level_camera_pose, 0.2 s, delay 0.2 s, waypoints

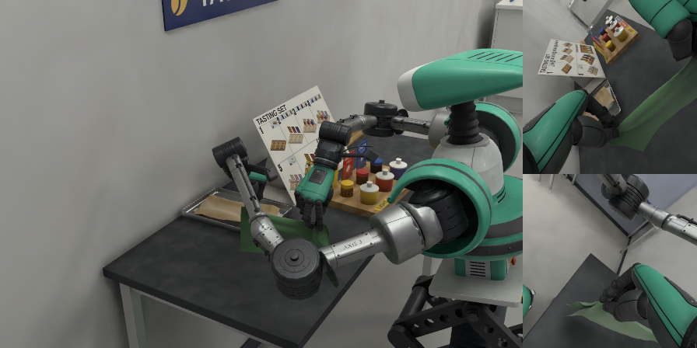R 115 689 1191, -4 100 3, -50 1 -86, 0, tips 13 42 124, 24 49 125, 2 49 125, -10 43 56, -22 42 51. L -44 689 1282, -14 99 8, -51 0 -86, 0, tips 15 -39 125, 23 -49 125, 8 -50 126, -10 -42 56, -22 -42 51. Base. Camera 1676, -1 42 91, 100 3 0
R529672548496600503450501414000t500500500i500500500m500500500r500500500l500500500 L489672570486599508449500414000t500500500i500500500m500500500r500500500l500500500 B500500500

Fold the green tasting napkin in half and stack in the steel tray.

R528672548497600503450501413000t505523490i497490495m503490494l501499501 L489673571487599507449500414000t502474489i497512495m496512493l501500500 B539491499
